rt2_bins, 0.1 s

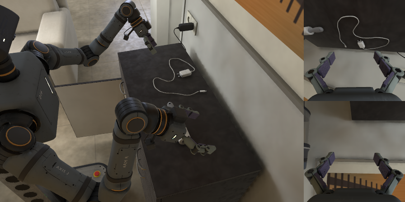R 598 -297 1165, 85 0 -53, 0 100 -1, 106. L 595 310 1038, 48 -34 -81, 23 94 -26, 106. Camera 388 -619 1671, 13 67 -73, 98 -21 -1

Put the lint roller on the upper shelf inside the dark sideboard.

0 128 128 128 128 128 128 0 130 102 117 114 144 123 0
